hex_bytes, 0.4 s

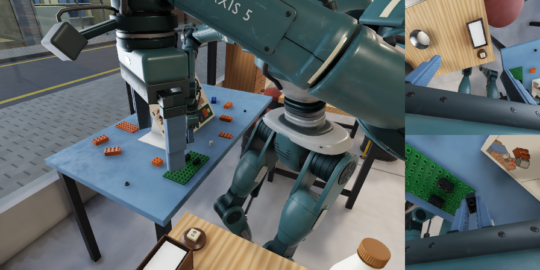R -51 501 837, 0 100 0, -32 0 95, 14. L -61 165 277, 0 100 0, -50 0 87, 110. Base. Camera 575, 0 50 86, 100 0 0

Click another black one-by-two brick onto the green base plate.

9E06097ED8078064CBFF1800800800800800800000800800800
